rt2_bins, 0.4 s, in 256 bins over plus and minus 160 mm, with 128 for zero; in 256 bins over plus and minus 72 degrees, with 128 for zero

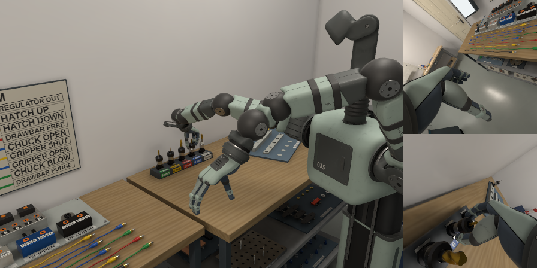R 286 -743 949, -1 1 -100, -86 -50 0, 41, tips 12 12 105, 20 66 105, 6 67 105, -9 34 54. L 570 71 1155, 0 0 -100, -100 0 0, 81, tips 13 10 103, 18 -89 104, 3 -89 105, -11 -90 102. Base. Camera 872 690 1579, -38 -86 -35, -91 42 -3

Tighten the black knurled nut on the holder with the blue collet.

0 127 128 128 128 127 210 124 128 128 128 128 128 128 128 128 128 128 128 128 128 128 128 128 128 128 0 128 128 128 128 128 128 128 128 128 128 128 128 128 128 128
